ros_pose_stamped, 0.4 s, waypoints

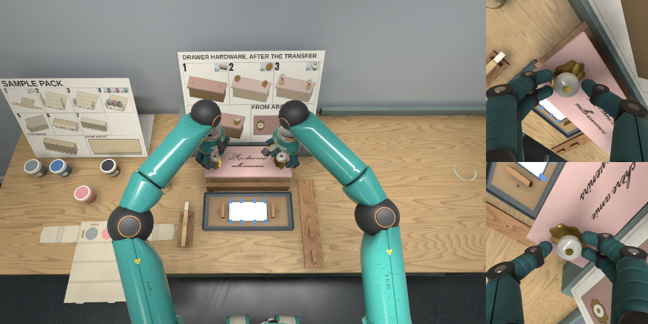R 630 -42 159, 0 0 -100, 80 60 0, 37, tips 0 -28 145, 12 26 147, -12 26 146. L 633 168 158, 0 0 -100, 75 -66 0, 36, tips 0 27 145, 12 -26 146, -12 -26 146. Base. Camera 248 78 956, 42 0 -91, 0 -100 0
right_pose: {position: {x: 0.6299, y: -0.0423, z: 0.1589}, orientation: {x: 0.445, y: 0.895, z: 0.000, w: 0.000}}
right_gripper: {position: 0.0369}
right_thumb: {thumb_x: 0.0000, thumb_y: -0.0277, thumb_z: 0.1453}
right_index: {index_x: 0.0115, index_y: 0.0264, index_z: 0.1469}
right_middle: {middle_x: -0.0115, middle_y: 0.0263, middle_z: 0.1464}
left_pose: {position: {x: 0.6333, y: 0.1680, z: 0.1584}, orientation: {x: 0.911, y: 0.412, z: 0.000, w: 0.000}}
left_gripper: {position: 0.0358}
left_thumb: {thumb_x: 0.0000, thumb_y: 0.0273, thumb_z: 0.1452}
left_index: {index_x: 0.0115, index_y: -0.0257, index_z: 0.1461}
left_middle: {middle_x: -0.0115, middle_y: -0.0257, middle_z: 0.1460}
base: {forward: 0.0000, left: 0.0000, turn_left: 0.000}

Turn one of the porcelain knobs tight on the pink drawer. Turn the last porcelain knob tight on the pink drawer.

right_pose: {position: {x: 0.6297, y: -0.0421, z: 0.1591}, orientation: {x: -0.021, y: 1.000, z: 0.001, w: -0.001}}
right_gripper: {position: 0.0365}
right_index: {index_x: 0.0115, index_y: 0.0262, index_z: 0.1470}
right_middle: {middle_x: -0.0115, middle_y: 0.0264, middle_z: 0.1464}
left_pose: {position: {x: 0.6333, y: 0.1680, z: 0.1594}, orientation: {x: 0.617, y: 0.787, z: 0.000, w: 0.000}}
left_gripper: {position: 0.0359}
left_thumb: {thumb_x: 0.0000, thumb_y: 0.0270, thumb_z: 0.1451}
left_index: {index_x: 0.0115, index_y: -0.0250, index_z: 0.1460}
left_middle: {middle_x: -0.0115, middle_y: -0.0249, middle_z: 0.1459}
base: {forward: 0.0000, left: 0.0002, turn_left: 0.000}
